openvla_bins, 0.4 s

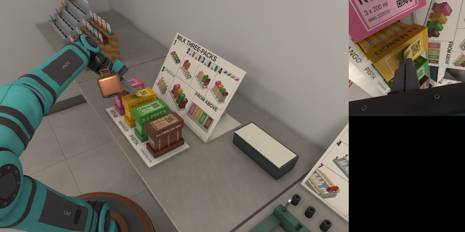R -160 -96 949, 65 56 51, 66 -75 -3, 0. Base. Camera 694, 0 -77 -64

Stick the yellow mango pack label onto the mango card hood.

128 128 129 125 125 131 0 128 128 128
